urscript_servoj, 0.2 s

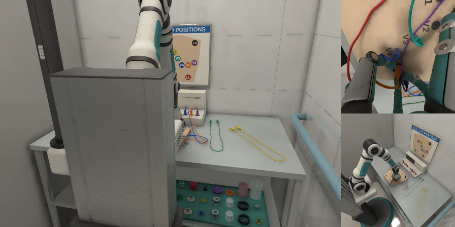R joints -1 30 126 0 24 61, 470 4 49, 0 0 -100, 49 -87 0, 22, tips 0 -22 134, 113 -36 129, 10 14 128, -11 15 133, -113 -37 129. Torso joints 753. Base. Camera -580 -251 570, 91 23 -35, 23 -97 -3
servoj([-0.0093, 0.5272, 2.2011, -0.0001, 0.4162, 1.0645])
rq_move(219)
set_thumb([0.000, -0.022, 0.134])
set_index([0.113, -0.036, 0.129])
set_middle([0.010, 0.014, 0.128])
set_ring([-0.011, 0.015, 0.133])
set_little([-0.113, -0.037, 0.129])
set_torso([0.753])
set_base([0.000, 0.000, 0.0000])

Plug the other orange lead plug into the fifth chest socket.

servoj([-0.0083, 0.4902, 2.2102, -0.0026, 0.4433, 1.0657])
rq_move(221)
set_thumb([0.000, -0.020, 0.133])
set_middle([0.010, 0.014, 0.132])
set_little([-0.112, -0.037, 0.129])
set_base([0.000, 0.000, -0.0001])
